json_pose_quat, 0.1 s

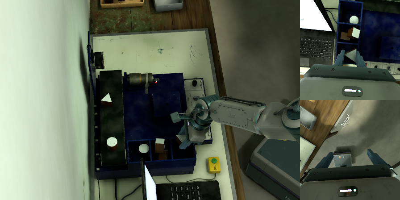R 724 -239 1111, 0 0 -100, 0 -100 0, 110. L 347 682 922, 24 24 -94, 71 -70 0, 33. Camera -93 1339 2386, 36 -41 -84, -75 -66 0
{"right": {"position": [0.724, -0.239, 1.111], "rotation": [0.001, 1.000, 0.000, -0.001], "gripper": 0.110}, "left": {"position": [0.347, 0.682, 0.922], "rotation": [0.067, -0.908, -0.380, -0.161], "gripper": 0.033}}

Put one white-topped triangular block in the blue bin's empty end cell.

{"right": {"rotation": [0.000, 1.000, 0.000, 0.000]}, "left": {"position": [0.339, 0.687, 0.921], "rotation": [0.068, -0.909, -0.380, -0.160], "gripper": 0.030}}
